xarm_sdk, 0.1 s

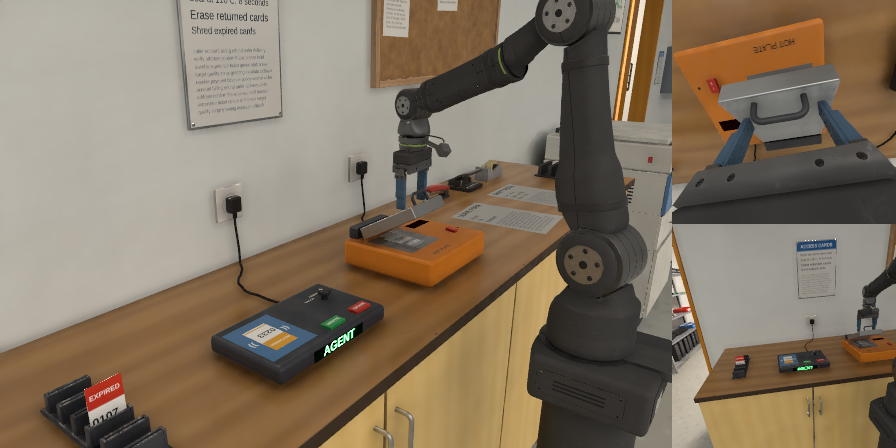R 472 -98 178, 0 0 -100, -7 100 0, 92. Camera -193 1010 532, 60 -74 -31, -78 -63 -1
arm.set_servo_cartesian([472.2, -98.4, 177.9, 179.9, -0.1, -176.0])
arm.set_gripper_position(712)

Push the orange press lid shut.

arm.set_servo_cartesian([458.0, -98.2, 144.9, 179.9, -0.2, -175.9])
arm.set_gripper_position(711)
